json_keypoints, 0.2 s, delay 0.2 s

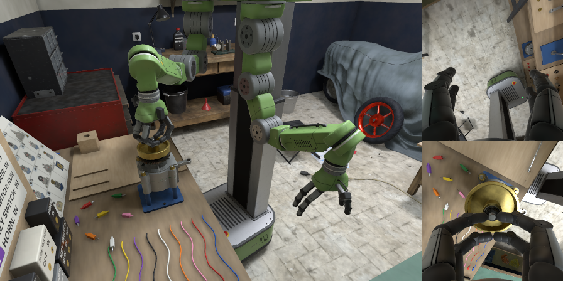R 480 183 234, 0 -1 -100, -96 -28 0, 14, tips 19 -15 130, 18 15 131, -18 8 128, -18 -8 128. L 114 573 70, 0 0 -100, 85 -53 0, 126, tips 18 74 147, 18 -74 147, -18 -74 147, -18 74 147. Base. Camera 693 832 645, -47 -71 -52, -83 55 -1
{"right": {"points": [479.9, 184.0, 353.6, 495.9, 187.9, 233.6, 463.6, 178.5, 233.7], "thumb": [18.6, -14.9, 130.4], "index": [18.4, 14.8, 130.8], "middle": [-18.4, 8.2, 128.1], "ring": [-18.4, -8.3, 128.2]}, "left": {"points": [113.9, 572.5, 189.6, 176.3, 534.5, 69.7, 52.0, 611.3, 69.6], "thumb": [18.4, 74.0, 146.6], "index": [18.4, -74.1, 146.5], "middle": [-18.4, -74.1, 146.5], "ring": [-18.4, 74.1, 146.5]}, "base": [0.0, 0.0, 0.000]}

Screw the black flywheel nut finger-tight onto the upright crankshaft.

{"right": {"points": [495.1, 180.5, 351.8, 503.4, 174.9, 231.8, 486.9, 186.2, 231.8], "thumb": [18.5, -12.5, 129.0], "index": [18.4, 9.3, 128.3], "middle": [-18.4, 8.1, 128.2], "ring": [-18.4, -8.2, 128.2]}, "left": {"points": [113.9, 572.5, 189.9, 176.4, 534.6, 69.8, 52.1, 611.3, 69.9]}}
